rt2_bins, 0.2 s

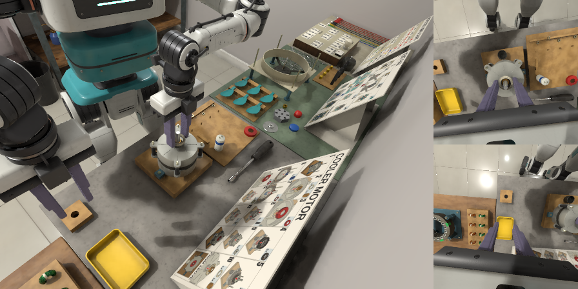R 521 -287 200, 0 0 -100, -13 99 0, 39. L 444 -6 136, 0 0 -100, -19 98 0, 41. Base. Camera 815 -254 654, -43 48 -76, 62 77 13

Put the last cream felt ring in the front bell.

0 128 128 128 128 128 128 176 128 128 124 128 128 128 194 128 128 128
